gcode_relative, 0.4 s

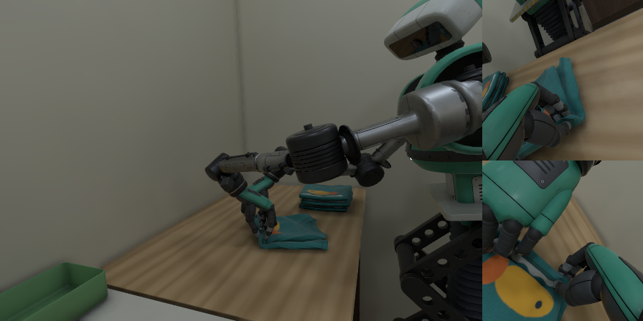R 554 18 831, 1 0 -100, 84 54 1, 1, tips 18 42 123, 21 58 126, 4 57 125, -12 51 122, -27 53 109. L 496 134 830, 0 1 -100, 90 45 1, 2, tips 15 -40 123, 22 -58 126, 4 -57 125, -13 -52 122, -27 -52 109. Base. Camera 218 871 1160, 40 -90 -15, -92 -40 -6

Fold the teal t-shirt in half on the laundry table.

T1 G91 G1 X5.9 Y18.5 Z-0.1 A-0.1 B0.6 C7.0 S0.0
T2 G91 G1 X-7.1 Y11.3 Z0.6 A-0.2 B0.3 C7.0 S0.0
